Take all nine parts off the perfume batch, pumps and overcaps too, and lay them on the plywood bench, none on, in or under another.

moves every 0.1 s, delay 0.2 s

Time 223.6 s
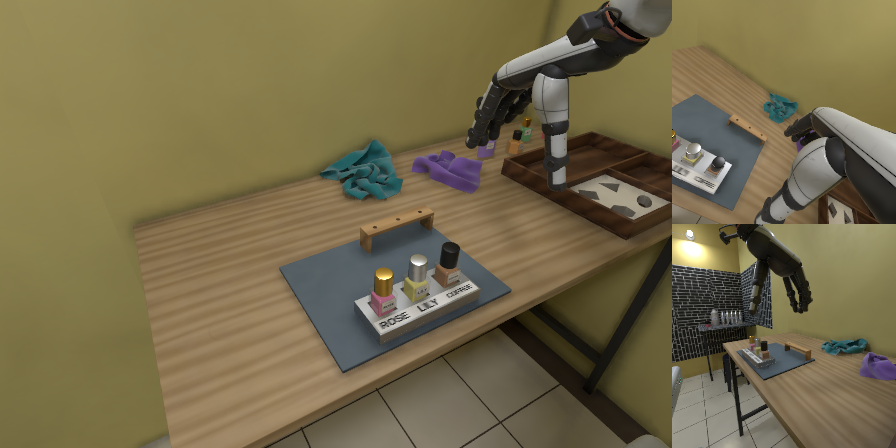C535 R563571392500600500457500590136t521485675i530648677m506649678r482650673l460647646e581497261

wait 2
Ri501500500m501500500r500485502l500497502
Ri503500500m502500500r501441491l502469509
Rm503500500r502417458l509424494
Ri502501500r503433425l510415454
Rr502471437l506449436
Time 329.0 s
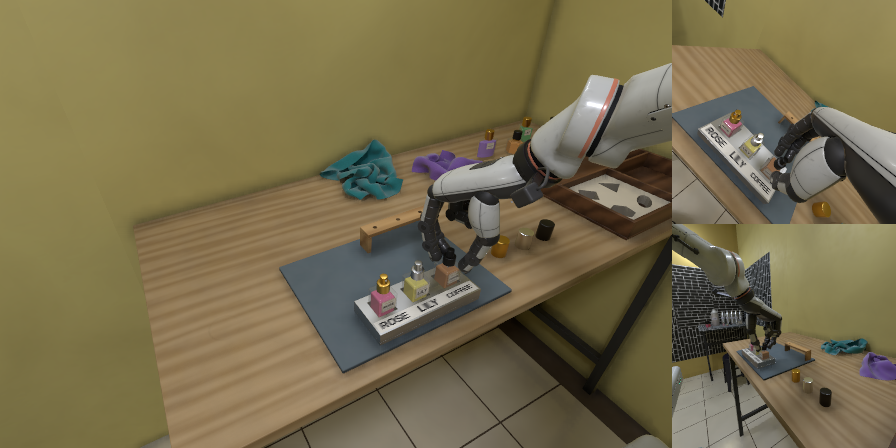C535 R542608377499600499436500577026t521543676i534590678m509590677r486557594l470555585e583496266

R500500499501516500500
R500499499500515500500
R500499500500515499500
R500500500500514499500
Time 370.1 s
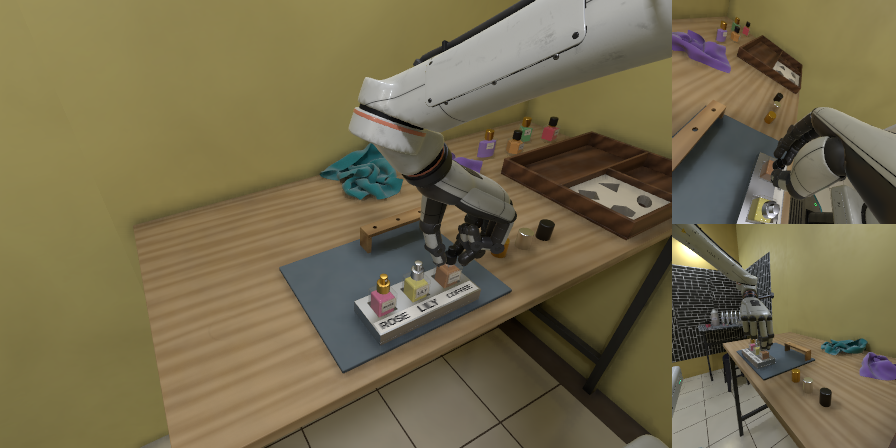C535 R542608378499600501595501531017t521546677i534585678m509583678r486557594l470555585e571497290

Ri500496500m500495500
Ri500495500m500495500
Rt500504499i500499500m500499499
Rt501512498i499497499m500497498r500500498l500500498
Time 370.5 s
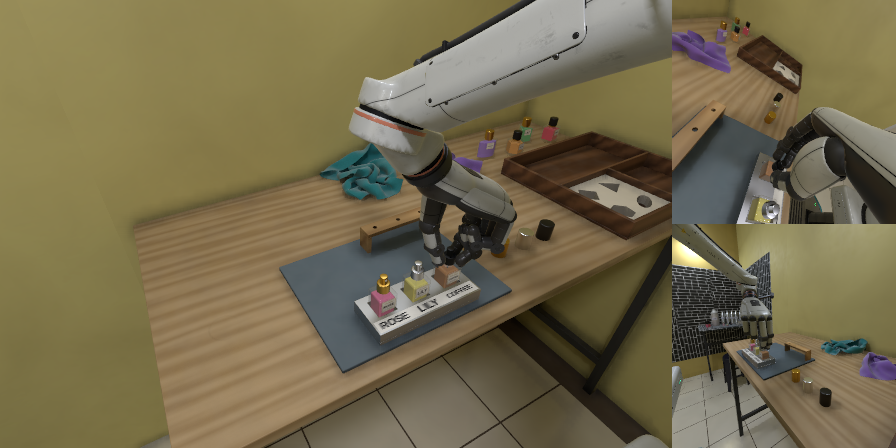C535 R542608378499600501595500531014t521544677i534581678m509578678r486557594l470555585e571497290

Rt502519495i498495497m499494496r500500496l501500496
Rt502520494i498492497m499491496r500500496
Rt501519494i498489496m499490495r500500496l501501496
Rr500500496l501501496
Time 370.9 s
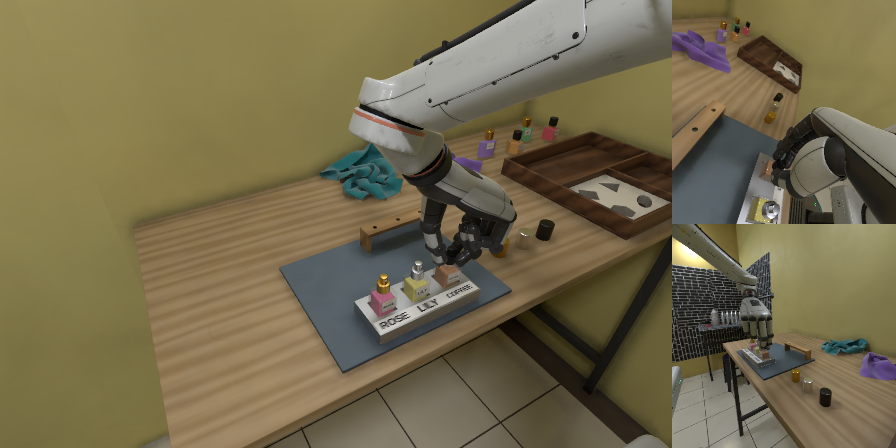C535 R542608378499600501595500531010t522547676i534581678m509577678r486557591l470555582e571497290

Rm500491496r500500496
Rr499501496l500501497
Rr499501496l500501497
R500499499500496500500
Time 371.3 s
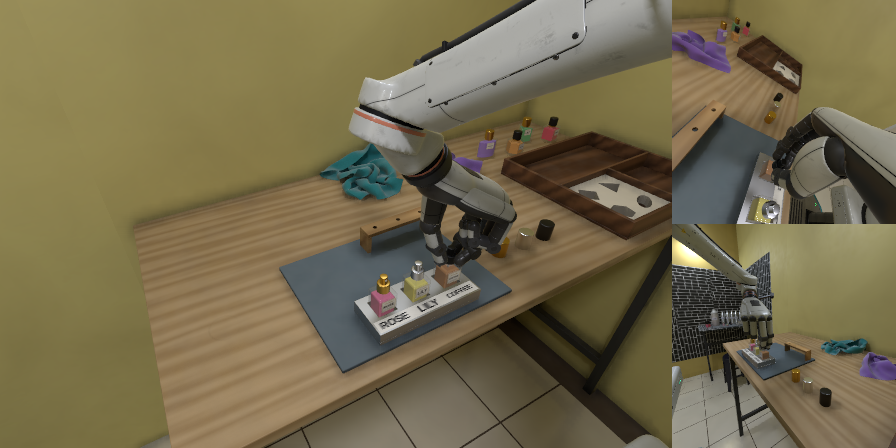C535 R542608378499600501595500531009t521548676i534581678m509576677r487557586l471556578e571497290

R500499499500492500500r500501497l500501497
R501499499500488500500
R501499499500485500500
R501498499500483501500r499502498l500501499
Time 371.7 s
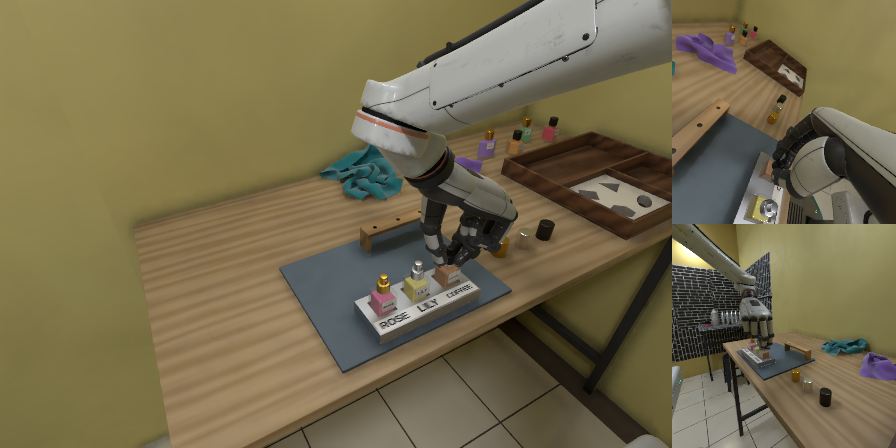C535 R542608378499600500592500539009t521548676i534581678m509576677r486558582l470558574e572497289

R501498499500483501500
R501498499500484500500
R501498499501484500500i497488496r500502499
R501499499501484500500
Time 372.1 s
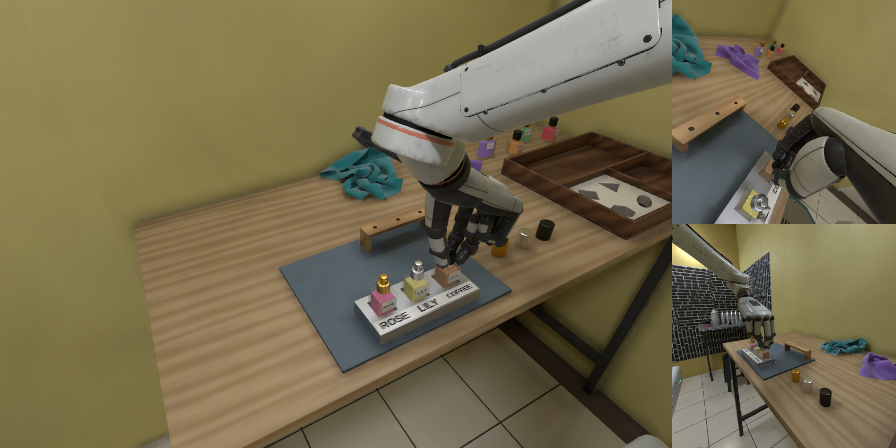C535 R542608378499600500579501561009t521548676i535581678m509576677r485560580l469559573e577496283

R501499500500483500500
R501499500500483501500
R502498499500483501500
R502498499501484500500
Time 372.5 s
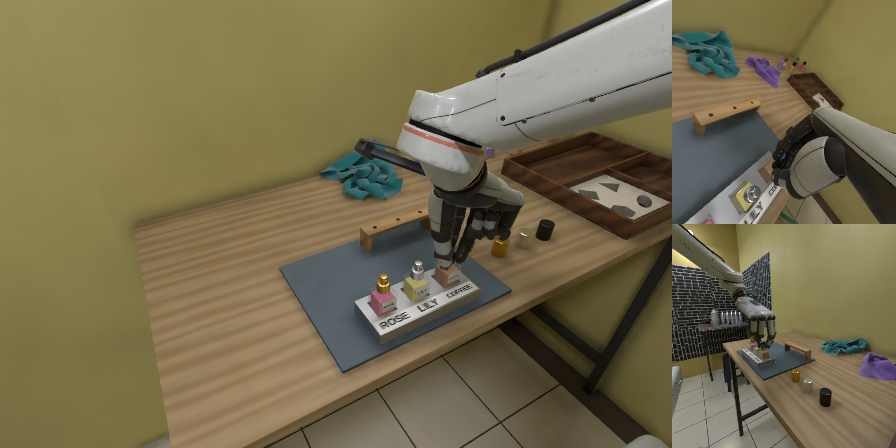C535 R542607378499600500561501579009t521548676i534581678m509576677r486561579l469559572e582495277

R501498499501484500500
R501499499500484501500
R501499500500483501500
R501499500501483500500
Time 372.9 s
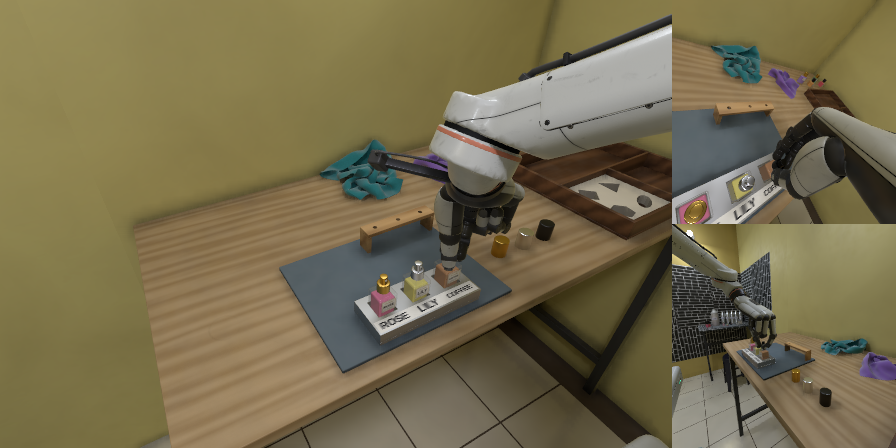C535 R542607378499600500540500592009t521548676i534581678m509576677r486561579l469559572e586496270

R501499499500484500500
R501499499500484501500
R501500500500483501500
R501499500500483500500t502518495m499493497
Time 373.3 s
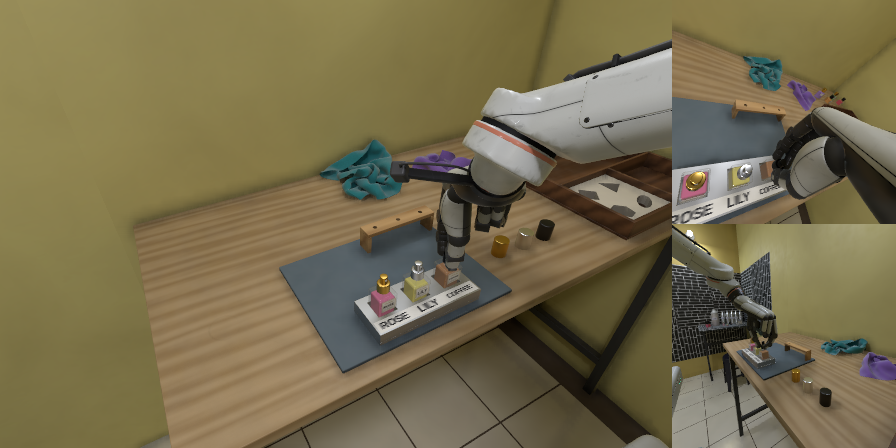C535 R542607378499600500515501599009t521548676i534581678m509576677r486561579l469559572e589497265

R502498500500483500500
R502499499500484501500
R501499500500484501500
R501499500500484501500
